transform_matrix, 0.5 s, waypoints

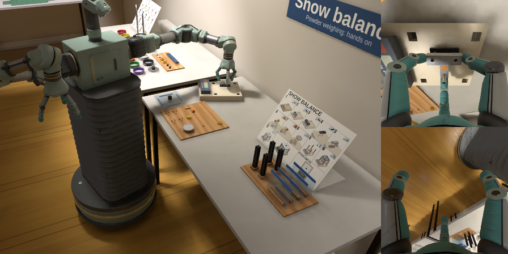R 339 -328 305, 0 0 -100, 0 100 0, 142, tips 0 -82 147, 71 41 147, -71 41 147. L 250 724 79, 2 -2 -100, 14 99 -1, 67, tips 0 45 146, 39 -24 147, -29 -17 146. Base. Camera 1520 -662 1029, -62 54 -58, 64 77 2
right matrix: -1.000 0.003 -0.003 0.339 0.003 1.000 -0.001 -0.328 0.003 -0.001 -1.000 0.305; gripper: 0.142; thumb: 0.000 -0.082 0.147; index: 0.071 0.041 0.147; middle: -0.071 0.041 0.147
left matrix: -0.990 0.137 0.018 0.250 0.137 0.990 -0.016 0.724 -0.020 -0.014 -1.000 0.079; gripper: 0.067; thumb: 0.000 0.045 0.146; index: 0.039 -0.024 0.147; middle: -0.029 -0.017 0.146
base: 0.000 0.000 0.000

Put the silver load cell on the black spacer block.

right matrix: -1.000 0.003 -0.003 0.339 0.003 1.000 0.000 -0.328 0.003 0.000 -1.000 0.305
left matrix: -0.990 0.137 0.018 0.249 0.137 0.990 -0.016 0.723 -0.020 -0.014 -1.000 0.071; gripper: 0.052; thumb: 0.000 0.035 0.145; index: 0.029 -0.013 0.145; middle: -0.027 -0.016 0.145
